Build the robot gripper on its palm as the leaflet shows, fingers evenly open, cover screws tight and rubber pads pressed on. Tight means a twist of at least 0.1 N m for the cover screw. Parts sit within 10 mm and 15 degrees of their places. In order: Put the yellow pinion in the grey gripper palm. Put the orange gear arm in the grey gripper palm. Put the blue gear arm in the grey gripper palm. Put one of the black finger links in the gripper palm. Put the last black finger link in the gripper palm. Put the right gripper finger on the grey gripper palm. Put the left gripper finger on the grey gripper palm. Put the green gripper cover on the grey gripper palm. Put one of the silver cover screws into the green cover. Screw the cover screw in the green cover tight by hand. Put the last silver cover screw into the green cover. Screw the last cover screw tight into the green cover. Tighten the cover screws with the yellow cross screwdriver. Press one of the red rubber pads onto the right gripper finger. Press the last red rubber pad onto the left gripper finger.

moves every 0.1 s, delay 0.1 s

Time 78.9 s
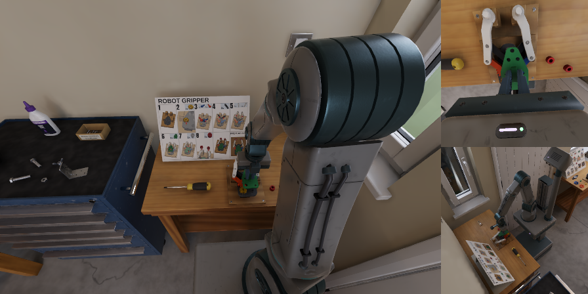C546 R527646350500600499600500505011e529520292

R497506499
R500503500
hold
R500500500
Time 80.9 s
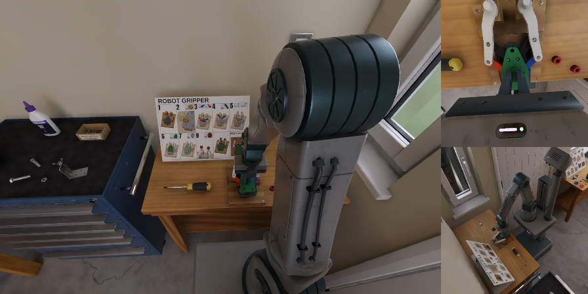C546 R526650349500600500600500505011e527521295

R500500500500500500505
hold
hold
R500500500
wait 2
R500498500
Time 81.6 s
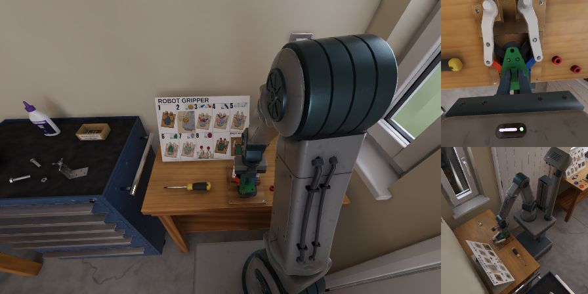C546 R526651349500600500600500505016e527521295

R501495500500499500500
R503490503500497500500
R508488507500495500500
R520491513500491500500
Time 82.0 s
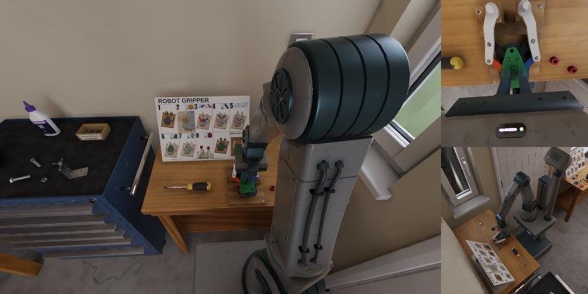C546 R527647350500600500600500508016e528521293

R533495518500486500509
R545498522500484500500
R552499524500483500500
R556500525500482500500
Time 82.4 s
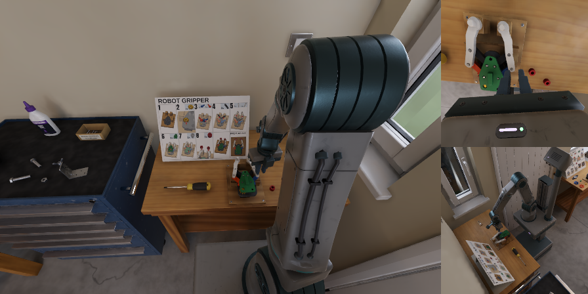C546 R543645358500600500596500528016e532522297

R559500524500482500500
R561500524501482500500
R563500524501482499500e523514526
R564500525501482499500e525516527
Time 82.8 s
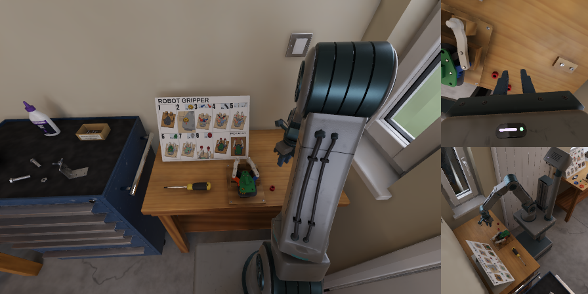C546 R569645369500600500585500553025e540526308

R561502524500483500500
R552511520500486500500
R539521515501489499500
R522526509501493499500
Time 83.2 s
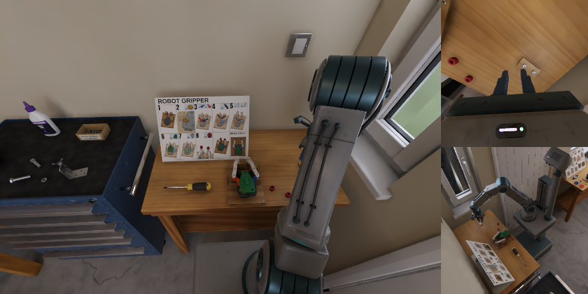C546 R593649378500600499570501571025e552534320

R509525504
R502515501
R500506500
hold
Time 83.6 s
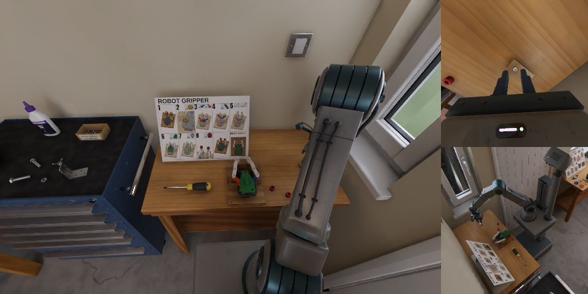C546 R598657380500600500567500574025e558540326

hold
hold
R500501500500499500500
R501503501
R501508501500500500500
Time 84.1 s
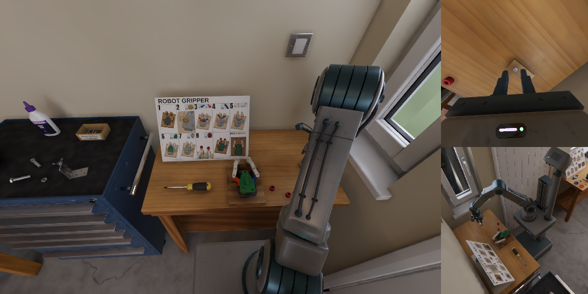C546 R598658380500600500567500574025e558540326

R501511501
R501512500
R501511500
R500507500
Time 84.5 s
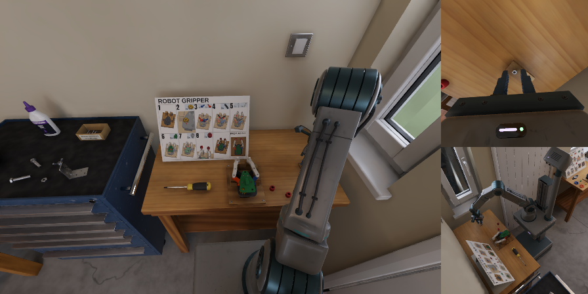C546 R598662380500600500567500574025e560543328

R500503501
R500501500
hold
R500500500500500500475
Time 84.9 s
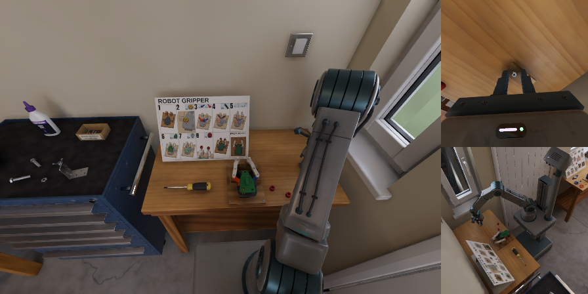C546 R598664381500600500567500574025e560544329

hold
hold
hold
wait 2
R500495499
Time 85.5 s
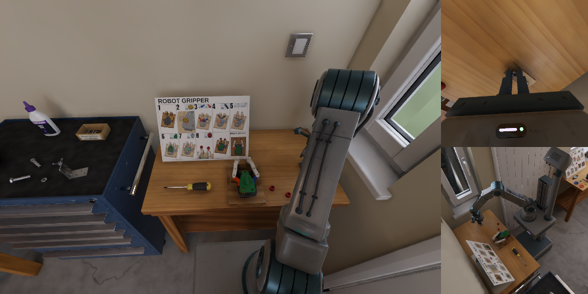C546 R598664381500600500567500574010e560544329

R499488499500499500500
R494474498500496500500
R487463497500490500500
R472463493500477500500
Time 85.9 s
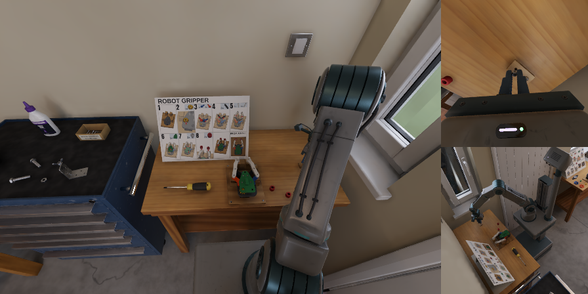C546 R596656380500600500563500577010e558540326

R458470489499464500500
R448483486499455500500
R443494484500451500500
R441500484500449500500
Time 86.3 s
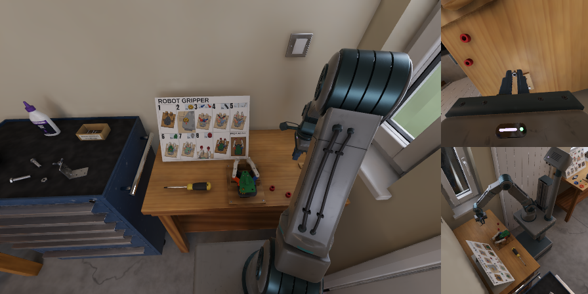C546 R577645375500600500512500599010e552530314

R440500484499449500500
R440500484499450500500
R441500484500450501500
R442500484500450501500e485494488
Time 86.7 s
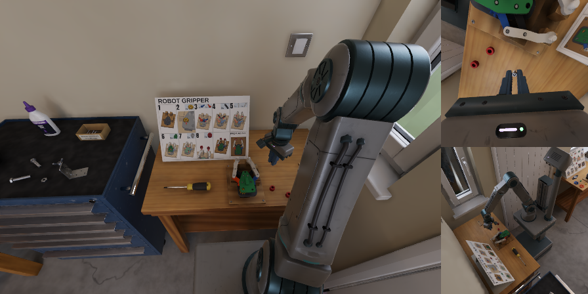C546 R551646368501600500439501580010e545525305

R445501485499452500500
R453502487499459500500
R465504490500470501500
R480504495500483501500
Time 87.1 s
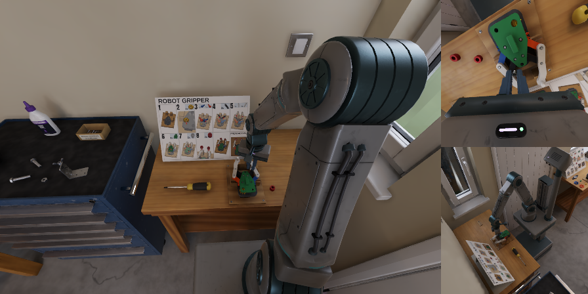C546 R529646361501600500403501525010e540523301

R492504498500493500500
R498503500
hold
hold
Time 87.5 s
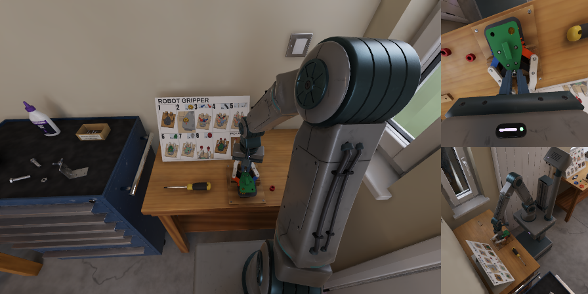C546 R525648360501600500401501515010e539523302

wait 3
R501501500
hold
R500502500
R500502500
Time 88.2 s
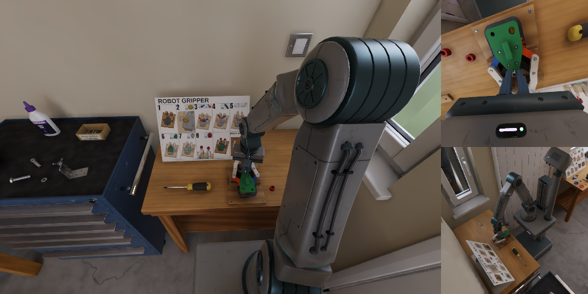C546 R526648361501600500401500515010e539523302

R500502500
R500502500
R500502500
R500502500
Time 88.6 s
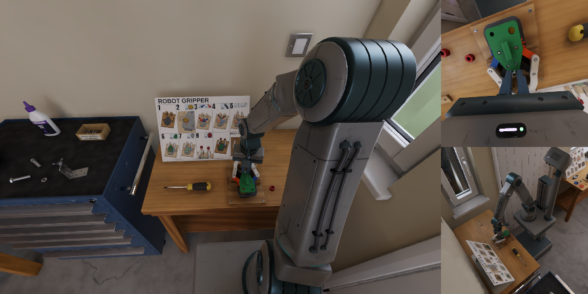C546 R526649361501600500401501515010e539524303

R500502500
R500502500
R500502500
R500503500
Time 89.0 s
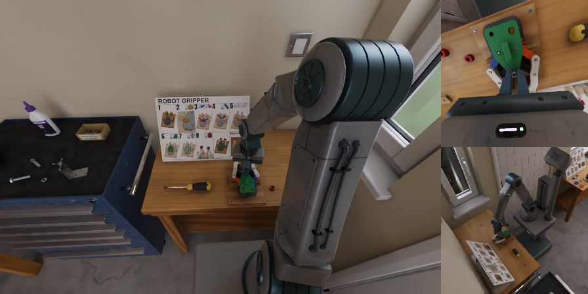C546 R526650361501600500401501515010e539524304

hold
R500500500
hold
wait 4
R500500500500525501500
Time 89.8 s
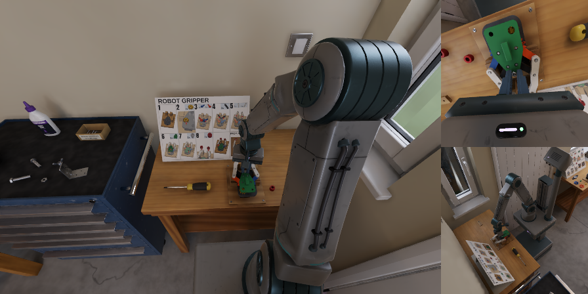C546 R526650361501600500401501515010e539524304

R500500500500550501500
R500500500500558500500
R500500500500559500500
R500500500500560500500
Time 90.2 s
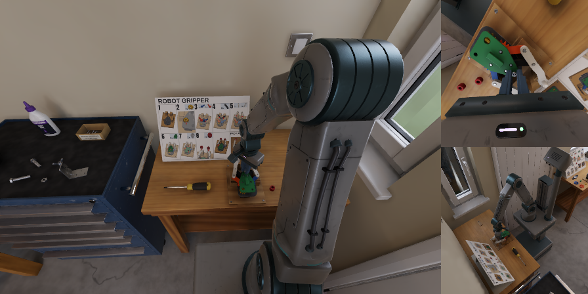C546 R526650361500600500434500575010e536524304

R500500500500559500500
R500500500500559500500
R500500500500559500500
R500500500500559500500
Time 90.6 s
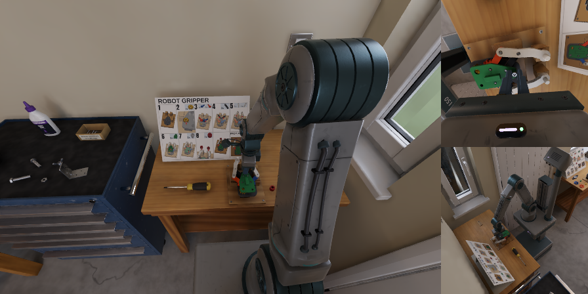C546 R526650361500600500517500599010e532524303

R500500500500560500500
R500500500500560500500e486501499
R500500500500559500500
R500500500500559500500
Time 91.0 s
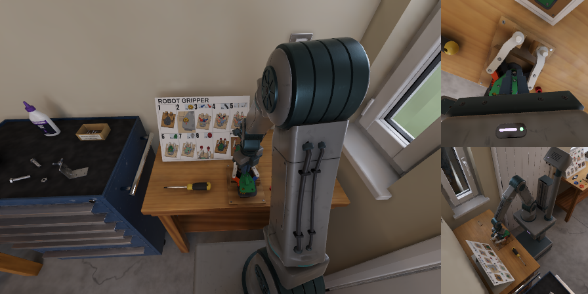C546 R526650361500600500588500548010e527524303

R500500500500560500500
R500500500500560500500
R500501500500559500500
R500501500500559500500
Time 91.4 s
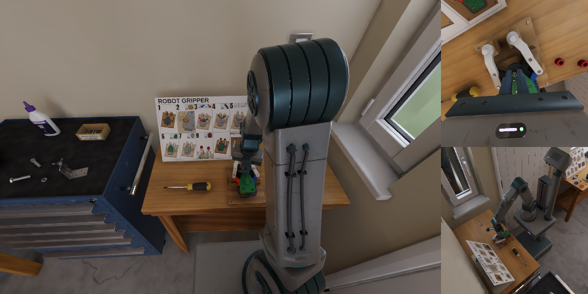C546 R526650361501600500592499461010e522525302

R500501500500560500500e484503499
R500501500500560500500
R500501500500559500500
R500501500500559500500
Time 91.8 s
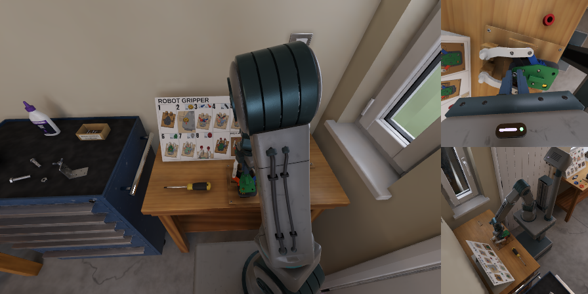C546 R526650361500600500527500404010e516526302

R500501499500559500500
R500501499500560500500e478507500
R500501499499556500500
R500501499499534500500
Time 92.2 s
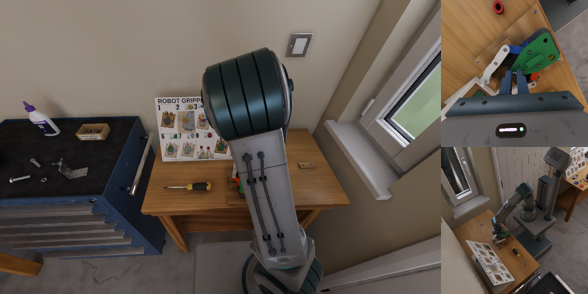C546 R526650361500600500442500419010e508528302

R500501500500512500500
hold
hold
R500501500500500500510
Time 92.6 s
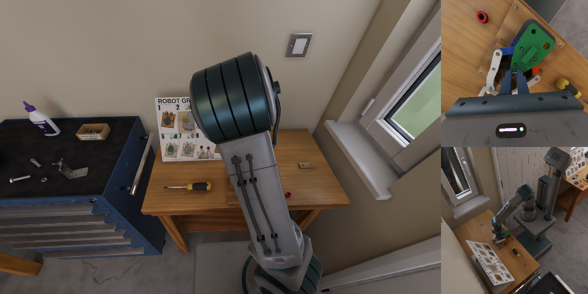C546 R526650361500600500426500432010e505529302

R500501499500500500505
hold
hold
R500500500500495500500
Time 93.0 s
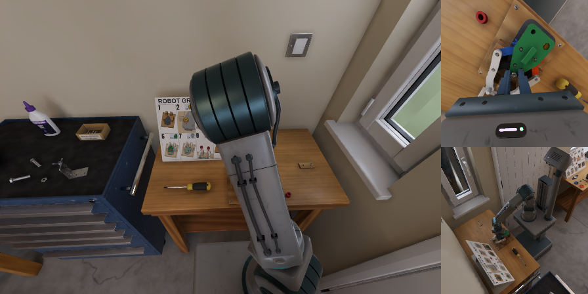C546 R526650361500600500426500432015e505529302

R500500500500475500500
R500500500500453500500
R501499501500442500500
R501499501500440500500
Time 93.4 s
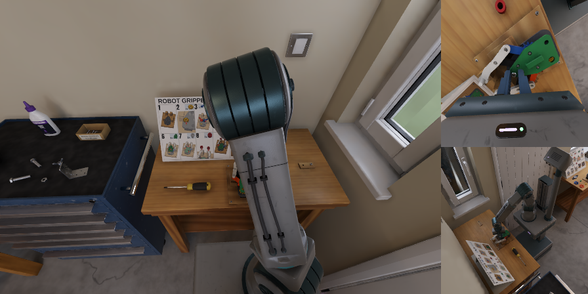C546 R526651360500600500466500406015e509528302

R500500500500440500500
R500500500500441501500
R500500500500441501500
R500499500500441500500
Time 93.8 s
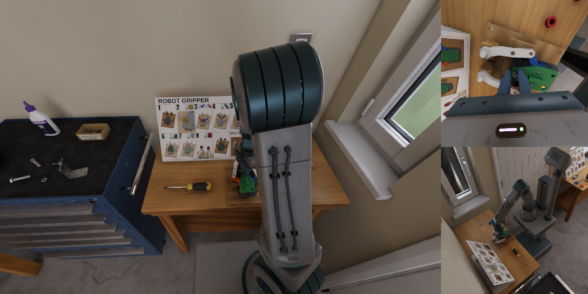C546 R526651361500600500552500415015e517526303

R500499500501441500500
R500500500500440500500
R500500500500440500500
R500500500500441500500
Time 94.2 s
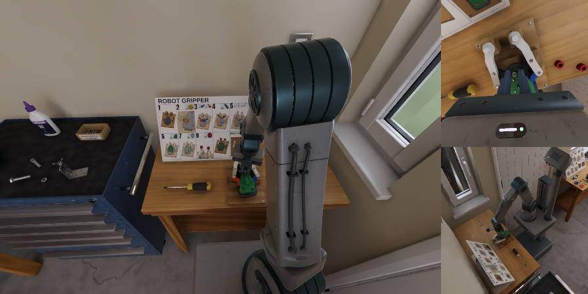C546 R526651361500600500599500488015e523525303

R500500500500441500500
R500500500500441500500
R500500500500441500500
R500500500500440500500
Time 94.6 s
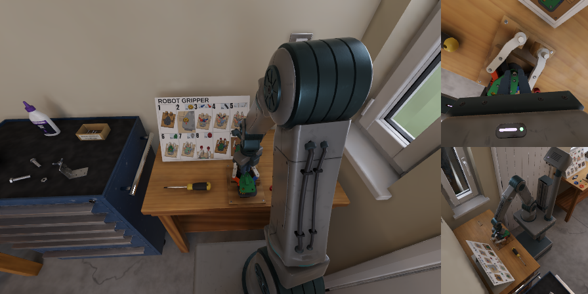C546 R526650361500600500572500570015e528524303

R500500500500440500500
R501500500500441500500
R501500500500441500500e507500501
R500500500500440500500
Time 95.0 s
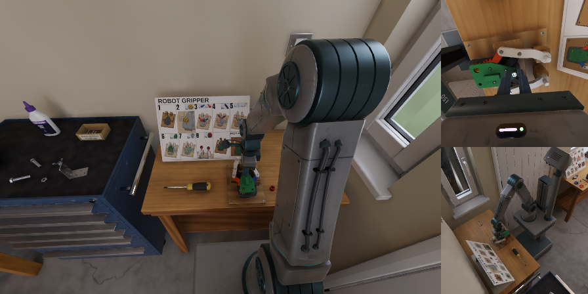C546 R526651361500600500490500599015e533524304

R499500500500440500500
R500500500500441500500
R501500500500441500500
R500500500500445500500
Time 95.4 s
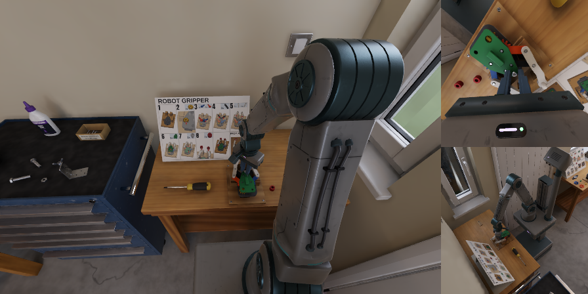C546 R525651361500600500416500554015e537524304

R500500500500465500500
hold
hold
R500500500500500500500
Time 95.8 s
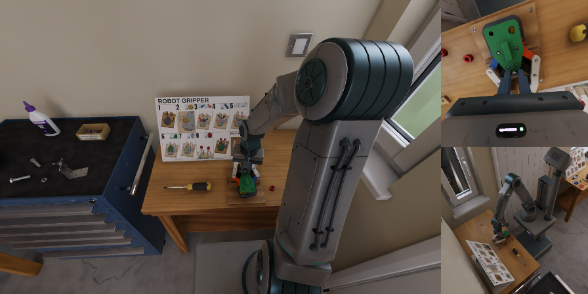C546 R526651361500600500401500515015e540524305

hold
R500499500500500500485
hold
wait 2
R500500500500505500500
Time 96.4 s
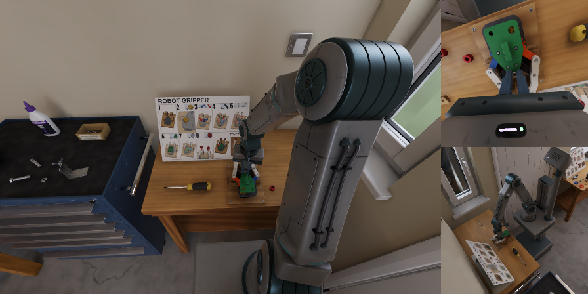C546 R526651361500600500401500514009e540524304

R500500500500525500500
R500500500500547500500
R500500500500558500500
R500499500500559500500
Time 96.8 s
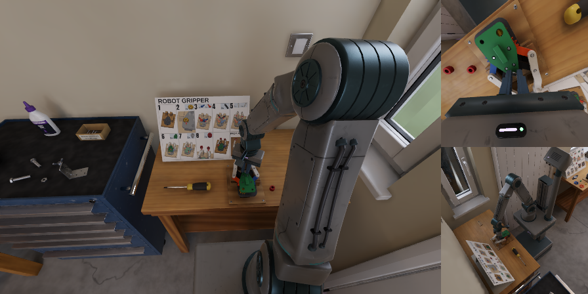C546 R526651361500600500413500549009e538524304

R500499500500559500500
R500499500500560500500
R500499500500560500500
R500499500500559500500e486500498
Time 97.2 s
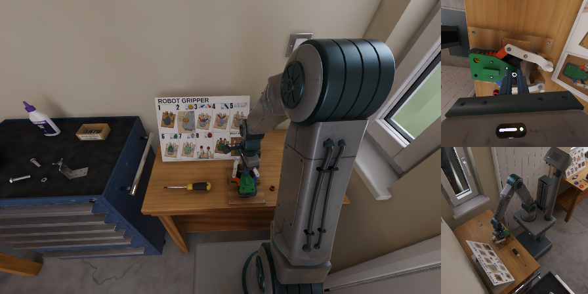C546 R526651361500600500484500599009e534524304

R500499500500559500500
R500499500500559500500
R500499500500560500500
R500499500500560500500
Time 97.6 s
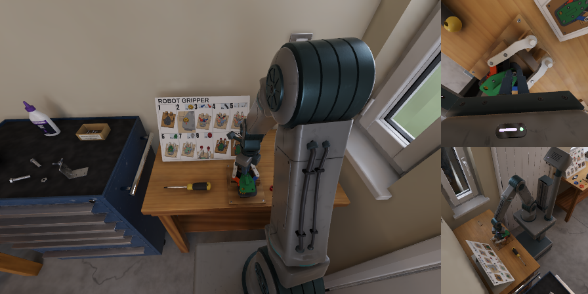C546 R526651361500600500567500574009e528524303

R500499500500559500500
R500499500500559500500
R500499500500560500500
R500500500500560500500
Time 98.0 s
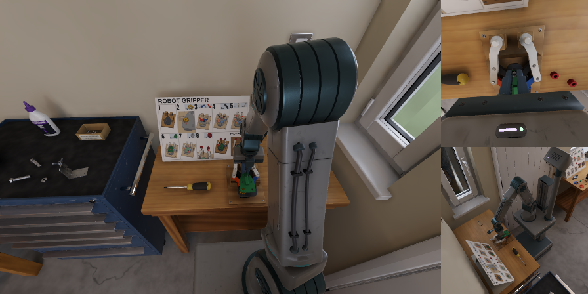C546 R526651361500600500600500494009e524525303

R500500500500559500500e484502499
R500500500500559500500
R500500500500560500500
R500500500499560500500
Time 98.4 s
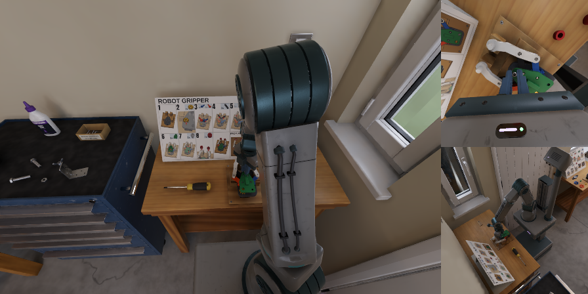C546 R526651361500600500557500418009e518525302

R500500500499559500500
R500500500500559500500
R500500499500559499500
R500500499499555499500e477507499
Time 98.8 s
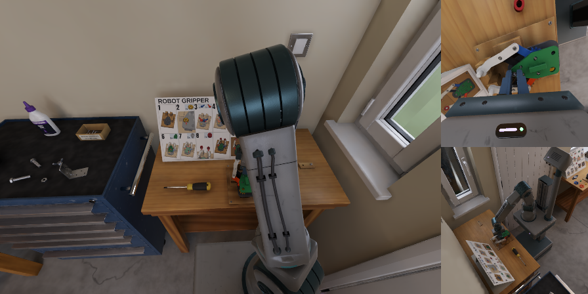C546 R526651361500600500471500404009e511527302

R500500499500535500500
hold
hold
R500500499499500500500
